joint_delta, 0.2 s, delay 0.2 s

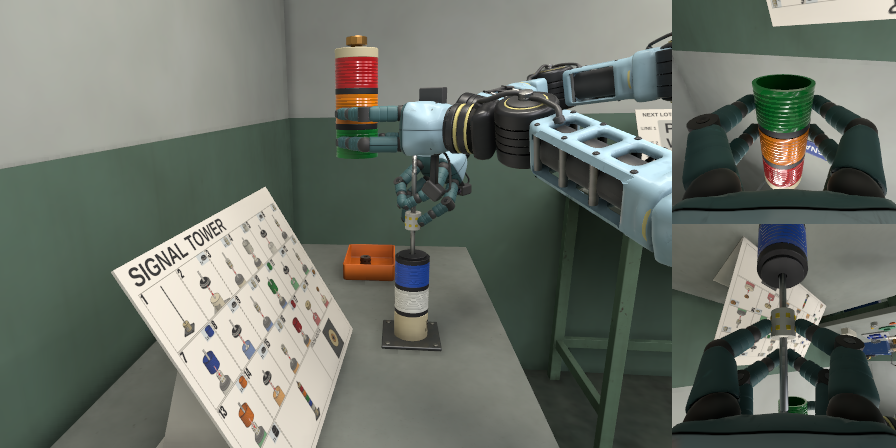R joints 80 62 -91 118 67 -36 -71, 529 -115 231, 52 53 -67, -71 71 0, 20, tips 19 -18 130, 19 17 130, -19 5 128, -19 -6 128. L joints 53 32 -63 112 -11 -42 -22, 604 -12 371, 88 -48 0, 48 88 0, 52, tips 19 34 131, 19 -34 131, -19 -34 131, -19 34 131. Torso joints 719. Base. Camera 551 650 407, 13 -96 -25, -99 -13 -2

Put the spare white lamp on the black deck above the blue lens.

R453485475473430549524485t500509498i500484494m500491496r500509496 L500500500501500500500485t500483496i501525494m500525493r501474493 B500500500
